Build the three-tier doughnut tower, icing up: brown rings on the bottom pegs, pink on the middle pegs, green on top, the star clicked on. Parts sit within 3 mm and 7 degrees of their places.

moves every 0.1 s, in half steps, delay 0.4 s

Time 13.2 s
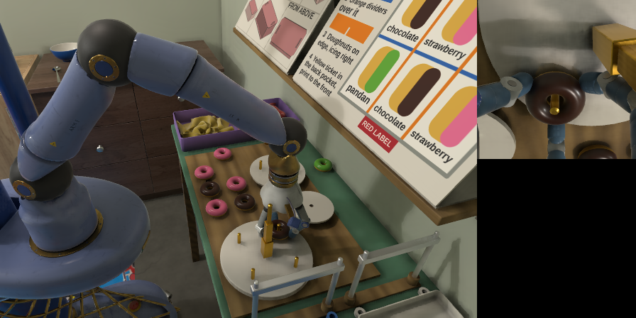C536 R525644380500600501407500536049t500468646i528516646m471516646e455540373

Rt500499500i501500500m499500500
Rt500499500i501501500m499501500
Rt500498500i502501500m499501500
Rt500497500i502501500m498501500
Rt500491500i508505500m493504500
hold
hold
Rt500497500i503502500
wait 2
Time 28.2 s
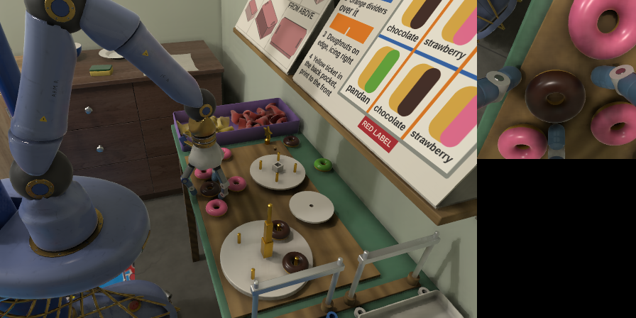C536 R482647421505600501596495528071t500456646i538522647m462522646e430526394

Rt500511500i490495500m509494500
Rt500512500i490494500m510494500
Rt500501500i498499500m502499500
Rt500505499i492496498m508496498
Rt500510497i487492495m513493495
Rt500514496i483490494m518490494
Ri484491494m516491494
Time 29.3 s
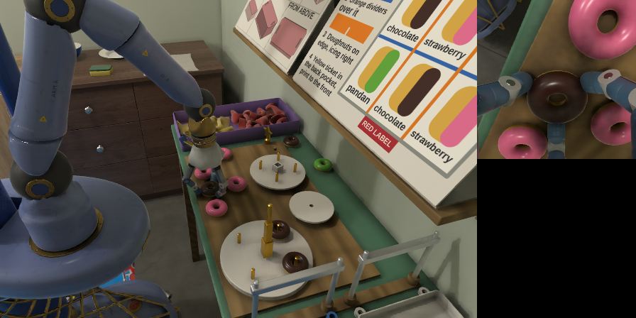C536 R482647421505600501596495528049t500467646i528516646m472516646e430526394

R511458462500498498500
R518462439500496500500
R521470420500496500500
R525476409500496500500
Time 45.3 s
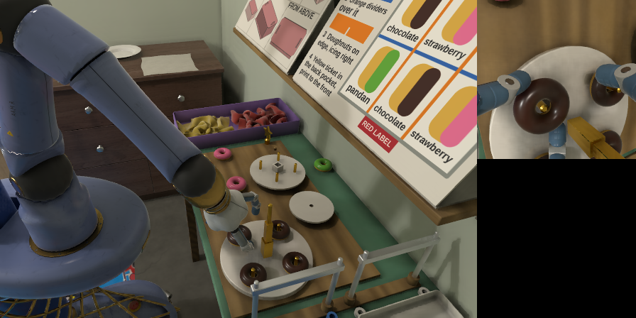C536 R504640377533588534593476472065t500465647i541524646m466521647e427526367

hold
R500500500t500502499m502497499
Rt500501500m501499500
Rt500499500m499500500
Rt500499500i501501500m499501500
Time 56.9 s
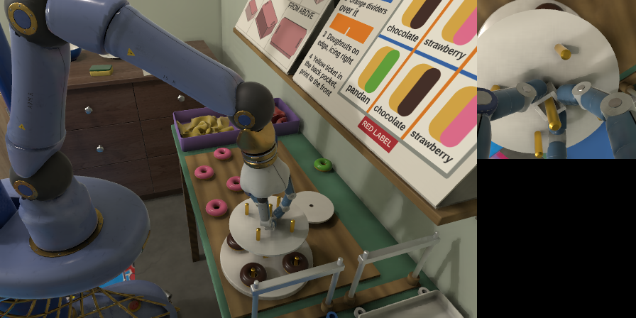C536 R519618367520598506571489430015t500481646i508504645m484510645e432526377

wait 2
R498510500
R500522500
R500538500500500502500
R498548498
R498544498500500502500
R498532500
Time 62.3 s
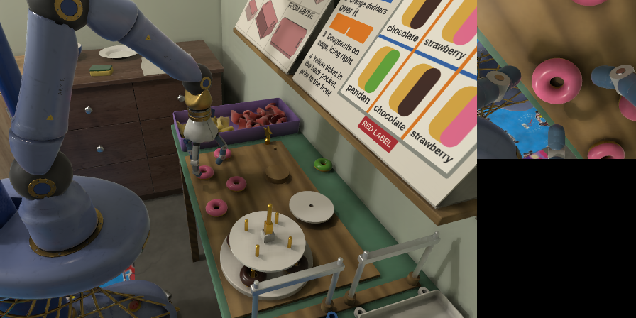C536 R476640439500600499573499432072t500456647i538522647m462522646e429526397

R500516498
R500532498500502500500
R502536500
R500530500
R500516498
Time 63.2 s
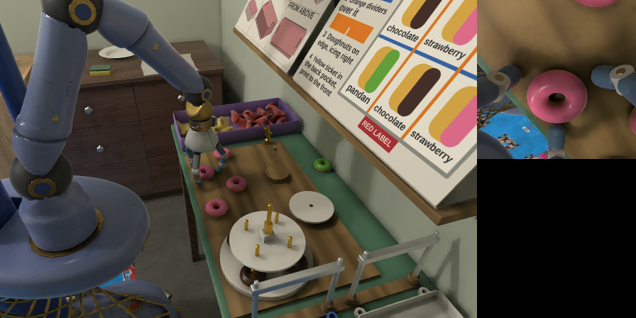C536 R476648439500600499572500431072t500456647i538522647m462522646e433528400

Rt500509500i493496500m507496500
R500500500t500512500i489494500m510494500
Rt500511500i490494500m510494500
Rt500504499i495497499m505497499
Rt500508498i490494497m510494497
Rt500513495i484491493m516491494
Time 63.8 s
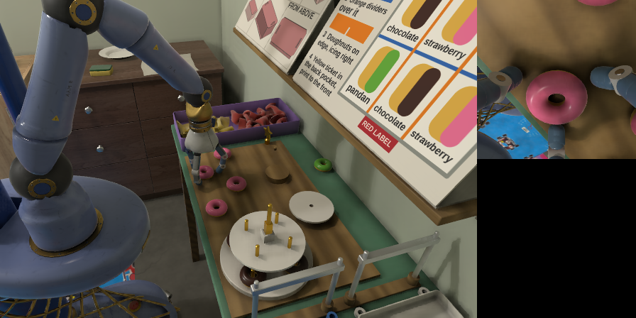C536 R476648439500600499572499431067t500459647i536521647m464521647e433529400

Rt500514495i483490493m516491494
R500498500m516491494
R500492500
R502484498t500512496
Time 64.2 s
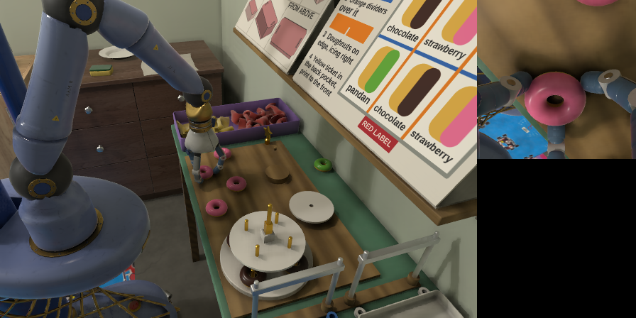C536 R477648439500600499572499431050t500467647i528516647m471517646e433529400

R503470490
R505456477
R511448452
R518450429
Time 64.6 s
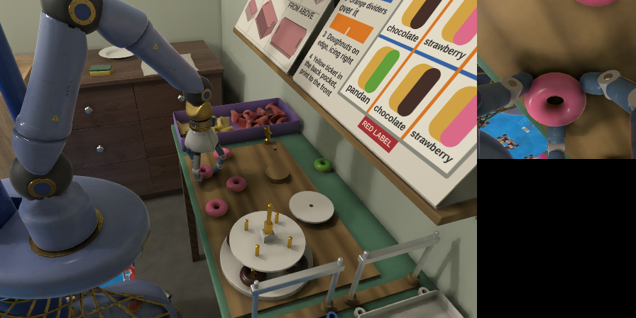C536 R477647439500600499572499431049t500468646i528516646m471517646e433528400

R522456412
R525460406500502500500
R526464401
R526466397
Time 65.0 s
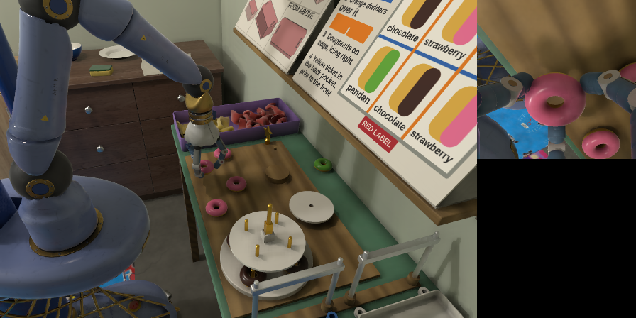C536 R478637431500600500572499431049t500468646i528516646m471517646e427525395

R526468397
R526470399
R526470399498502500500
R528472399
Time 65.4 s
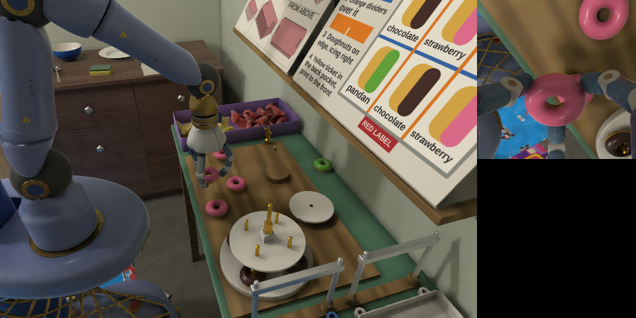C536 R484629411501600501572500430049t500468646i528516646m471517646e420523388

R530474399500502498500
R532474398
R534476400
R541480405
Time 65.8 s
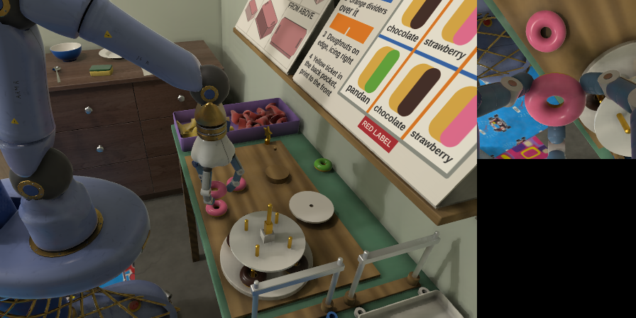C536 R489622389501600501571500430049t500468646i528516646m471517646e417522383

R551488416498500500500
R555498434496498501500
R555512460496498501500
R550524481498498500500
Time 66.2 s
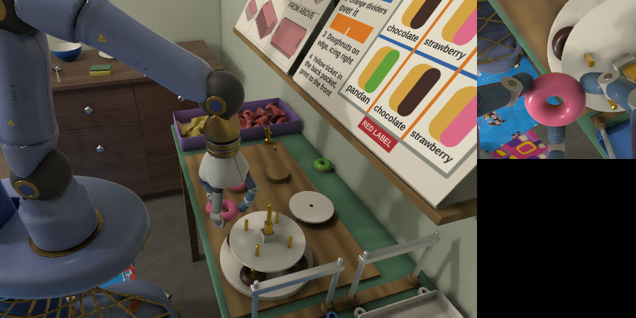C536 R497617367501600501571500429049t500468646i528516646m471517646e421523380

R532526497498498500500
R513524504
R503512504
hold
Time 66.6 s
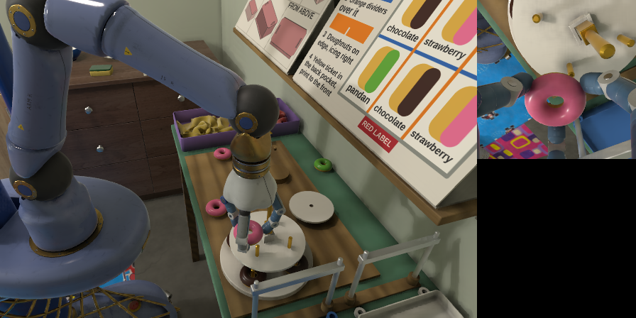C536 R508617355500600500572500430049t500468646i528516646m471517646e433527376

hold
hold
R503510504
R503522506502500500500
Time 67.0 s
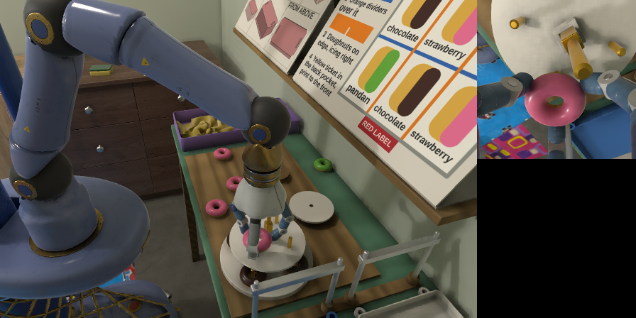C536 R511622355500600499572500431049t500468646i528516646m471517646e439529375

R503532506i485490494m516490493
R500536502
R500532502
R500526500
R500514500
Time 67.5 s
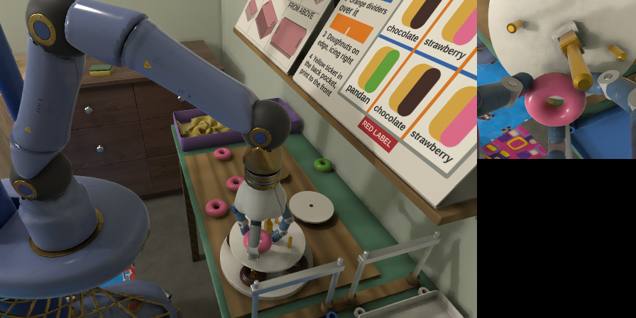C536 R512624356500600500572500431049t500468646i528516646m471517646e440530375

Rm515490494
hold
R500500500
hold
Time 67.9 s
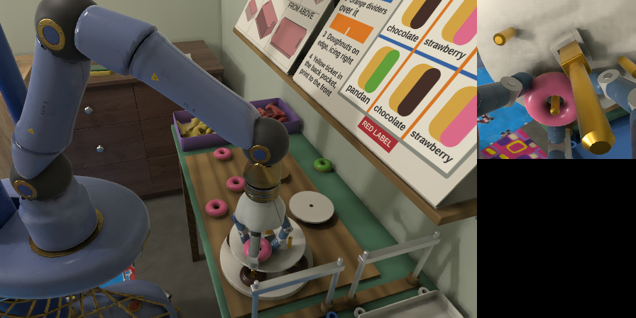C536 R512631356500600500572500431049t500468646i528516646m472516646e442531375

hold
R500498498
R501498496
hold
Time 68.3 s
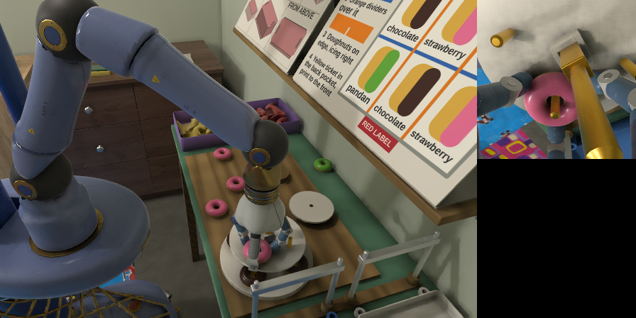C536 R512631356500600500572500431049t500468646i528516646m472516646e442531375

hold
hold
Rt500506499i492495498m507495498
Rt500501500i499500500m501500500
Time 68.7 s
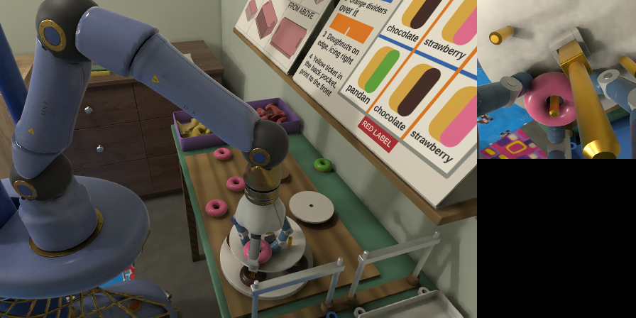C536 R512631355500600500572500431049t500468646i528516646m472516646e442531374

Rt500499500i501500500m499500500
Rt500499500i501501500m499501500
Rt500498500i502501500m499501500
Rt500498500i502501500m498501500
Rt500491500i508504500m493504500
Ri507504500m493504500
Ri506504500
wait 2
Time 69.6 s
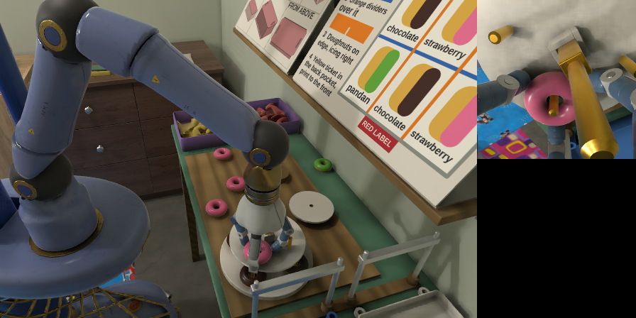C536 R512631355500600500572500431056t500464647i531518647m469518646e443531374

hold
R500494498
R500484500
R502470502
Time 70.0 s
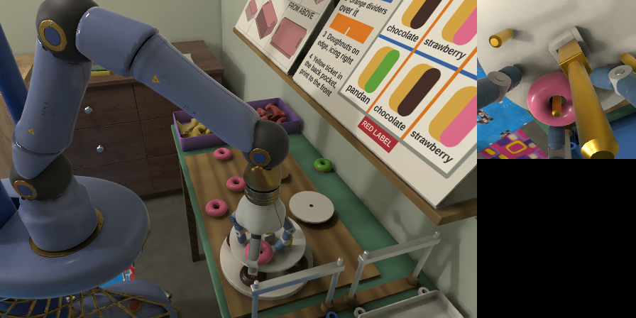C536 R512631355500600500572500431070t500457647i537521647m463521646e442531374

R507456503
R512452512500504498500
R516462528500506498500
R509478549500506498500
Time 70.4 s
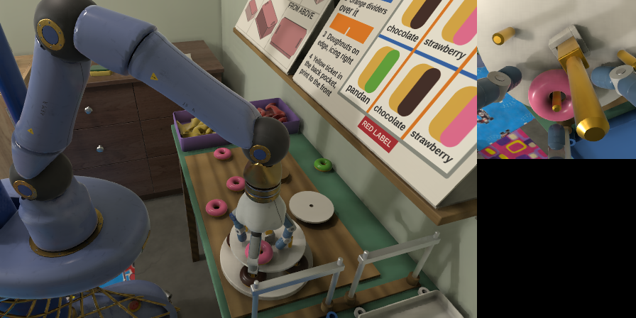C536 R512629355500600500572500431071t500457647i538522647m463522646e442531374

R492492570500506498500
R469502583500506498500
R450512588500506500500
R438526588
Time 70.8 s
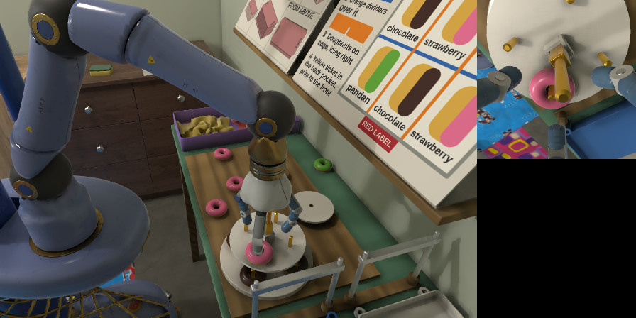C536 R515620360501600500570499429071t500457647i538522647m463522646e440530376

R437536582502504502500
R438542578502506502500
R438548578500506502500
R443548571500504502500
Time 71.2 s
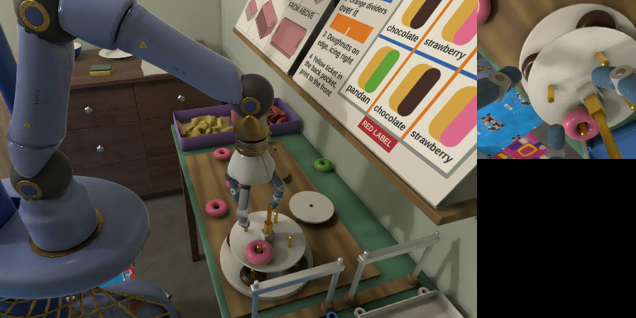C536 R507622378502600499567498426071t500457647i538522647m463522646e433526381

R456546557
R469540539502502502500
R483534523
R493522511
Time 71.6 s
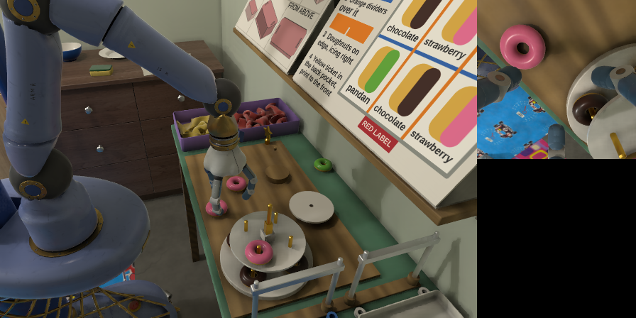C536 R493632395502600499564498423071t500457647i538522647m463522646e426524385

R497510505500500502500
hold
hold
R500516500
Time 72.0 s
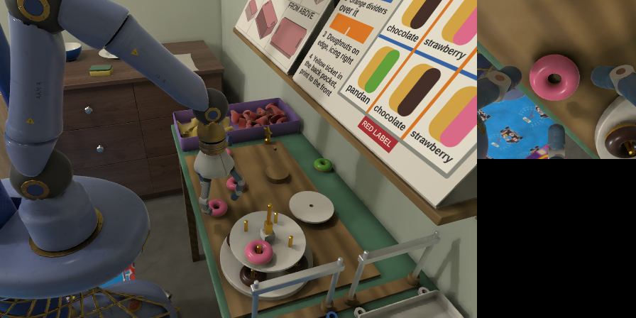C536 R488640402501600500563499422071t500457647i538522647m463522646e427524388

R500532502
R503532504
R502524502
R500514500
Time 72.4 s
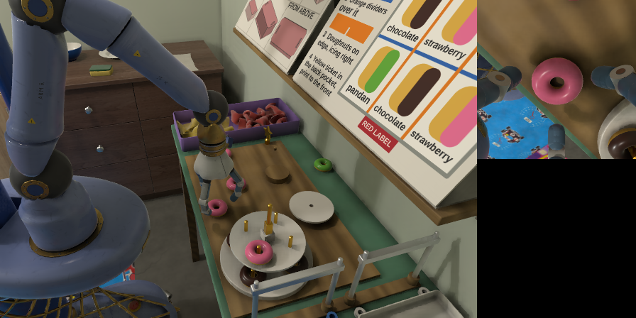C536 R487641403500600500563500422071t500457647i538522647m463522646e428525388

hold
hold
hold
Rt500506500i495497500m504497500
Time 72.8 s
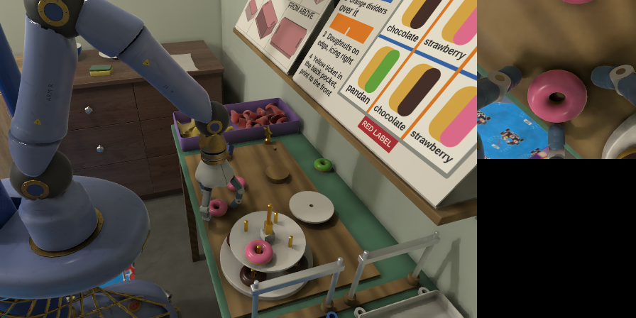C536 R488647403500600500563500422071t500457647i538522647m463522646e432527389

Rt500511500i490494500m509495500
Rt500512500i490494500m510494500
Rt500502500i498499500m502499500
Rt500506498i493496498m507496498
Rt500510497i487492496m513493496
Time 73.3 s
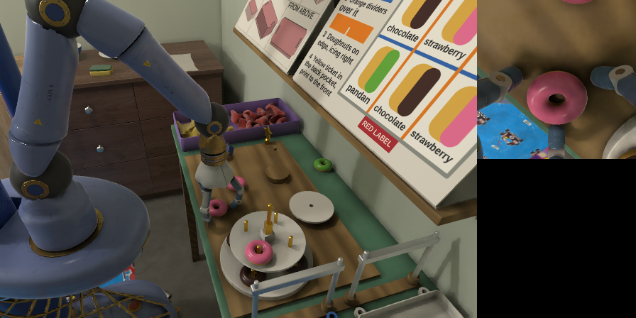C536 R488648403500600500563500422067t500459647i536521647m464521646e433527389

Rt500514495i483490493m517490494
Rt500513496i484491494
R500496500
R500486498
R503472493
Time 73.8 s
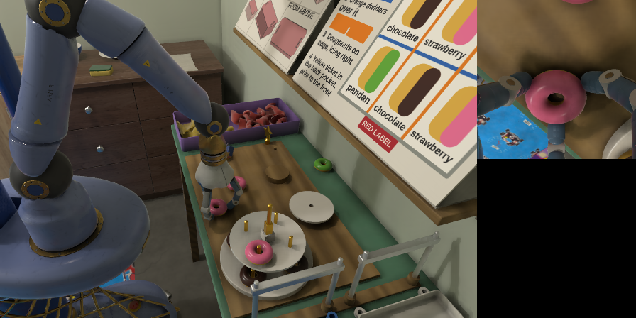C536 R488647403500600500563500422050t500467646i528516646m471517646e433527389

R510460486
R520450471
R528444454
R534440441
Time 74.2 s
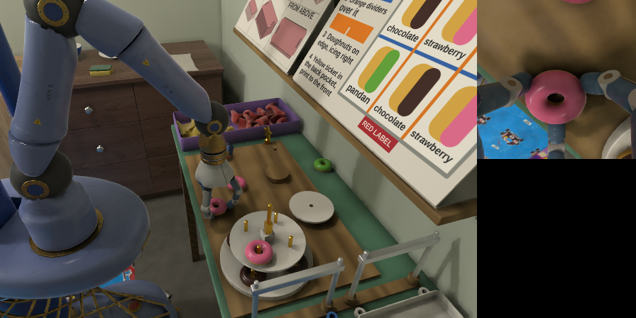C536 R488646403500600500563500422049t500468646i528516646m472516646e432526389

R537438434
R539442432
R542448429
R543460431i486490495
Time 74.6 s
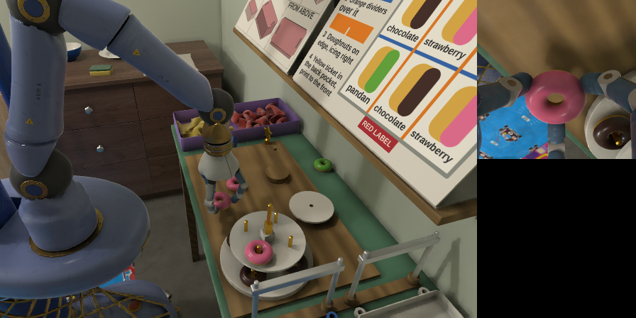C536 R492636397500600500563500422049t500468646i527516646m472516646e427525386

R538478442
R528492458
R517506475
R506510487
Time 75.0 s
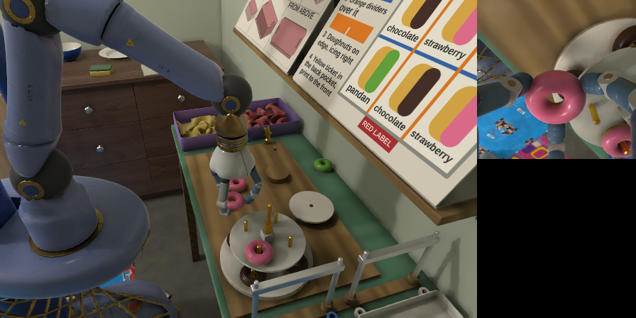C536 R500623382500600500563500422049t500468646i527517646m472516646e427524383

R503506495
hold
R500500500
hold
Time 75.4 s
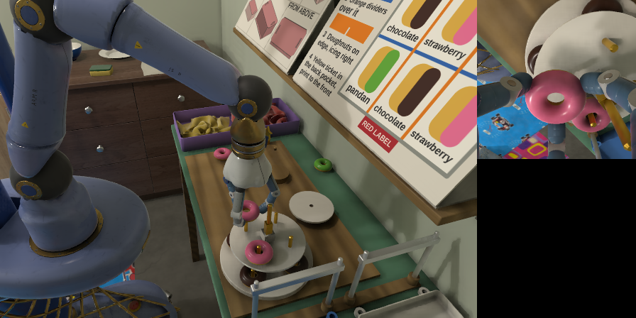C536 R506621373500600500563500422049t500468646i528516646m472516646e432526381

R498504500500500498500
R496514499502500498500
R496526499504500497500
R497532496
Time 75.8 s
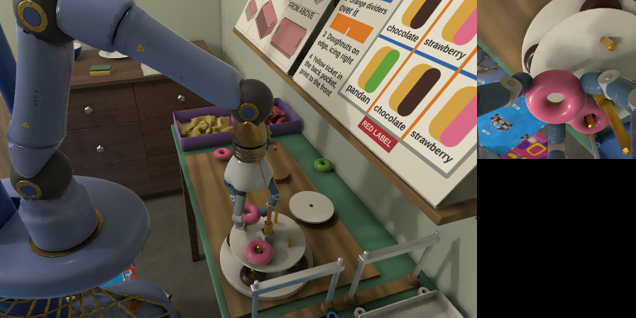C536 R507622372500600500563500422049t500468646i528516646m472516646e433526380

R498532498m514490495
R498528500
R500518500
R500508500
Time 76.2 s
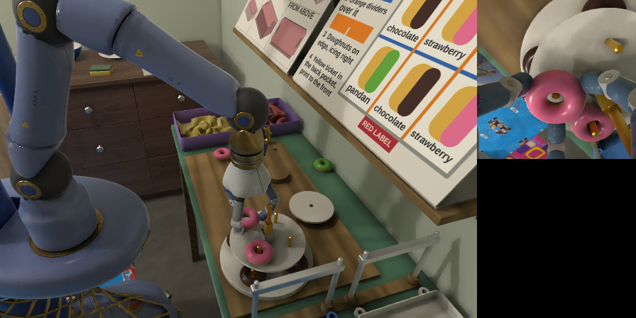C536 R506626372502600501563500422049t500468646i528516646m472516646e433527380

hold
hold
Rt500510497i489492496m510493496
Rt500503499i496497499m504497499
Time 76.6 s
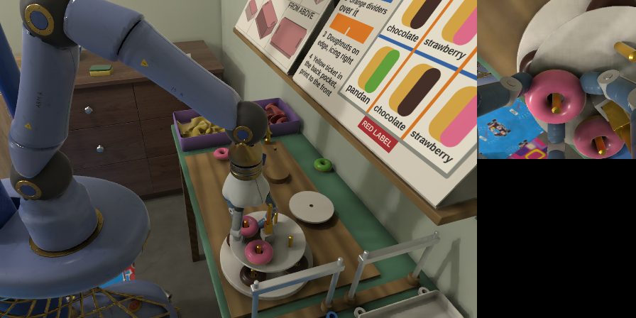C536 R506631371502600501563500422048t500468646i528516646m472516646e435528380

Rt500499500i501500500m499500500
Rt500499500i501501500m499501500
Rt500499500i501501500m498501500
Rt500498500i502501500m498501500
Rt500494500i506503500m495503500
Rt500491500i508504500m493504500
Ri507504500
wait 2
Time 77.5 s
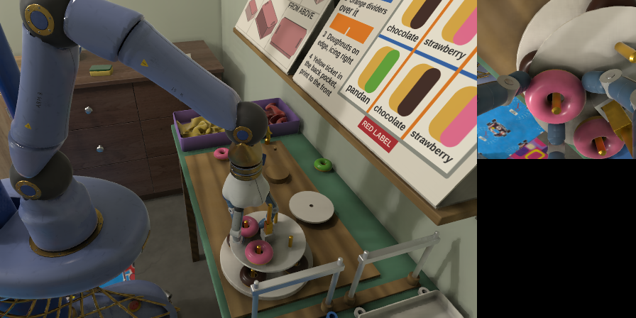C536 R506631371502600501563500422054t500465646i530517646m470517646e435528380

hold
R500498500
R500490500
R498480500
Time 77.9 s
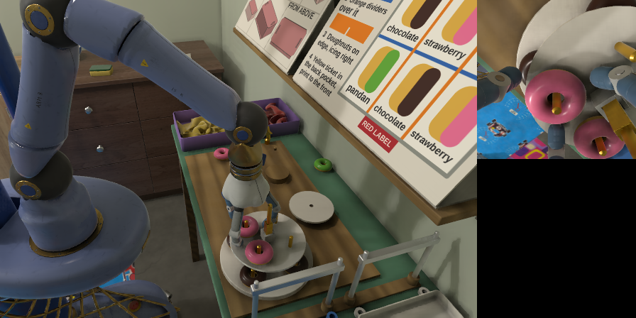C536 R506631371502600501563500422070t500456646i537522646m463521646e435528380

R497466505
R497456510
R494460529500496500500
R491472552500494500500
R487486577500490500500
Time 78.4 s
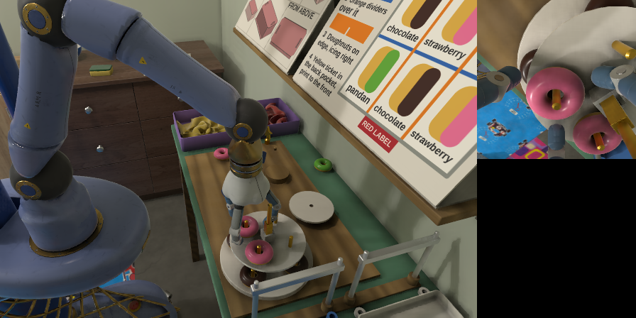C536 R506629372502600501563500422071t500456646i538522646m463521646e434527380

R483498591498488502500
R482506600498488502500
R482512602500488500500
R480516602502488500500
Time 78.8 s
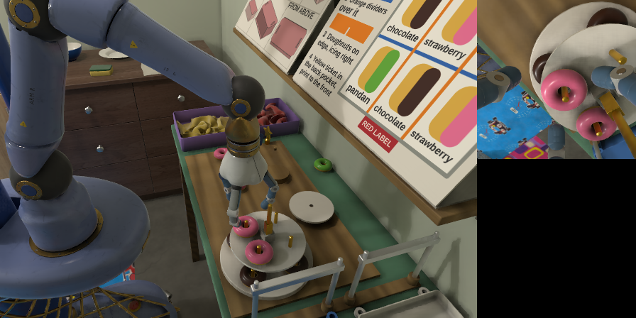C536 R505621378502600501565499424071t500456646i538522646m463521646e429525382

R478516602500488502500
R480516604500486502500
R480518604502486500500
R482518602502488500500
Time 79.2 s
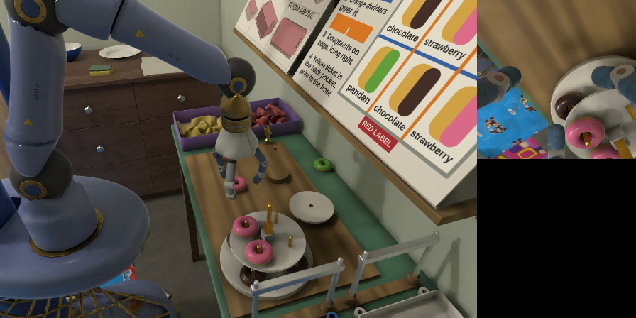C536 R501622399502600500572499430071t500456646i538522646m463521646e427525386

R482516604500488500500
R480518604500486500500
R480520604502486500500
R482524602502488500500
